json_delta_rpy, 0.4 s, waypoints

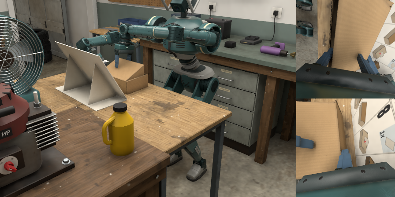R 597 -114 67, -16 57 -80, 99 10 -13, 0. L 476 -83 108, 19 -1 -98, 98 -1 19, 76. Base. Camera 1565 1236 637, -64 -65 -40, -71 70 -1

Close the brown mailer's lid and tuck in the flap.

{"right": {"position": {"x": -0.5, "y": -0.6, "z": -0.3}, "rotation": {"roll": -0.1, "pitch": 0.3, "yaw": 0.2}}, "left": {"position": {"x": 0.9, "y": 1.5, "z": -10.0}, "rotation": {"roll": 0.1, "pitch": -3.9, "yaw": 0.2}, "grip": 0.68}, "base": {"forward": 0.2, "left": -0.1, "turn_left": 0.0}}
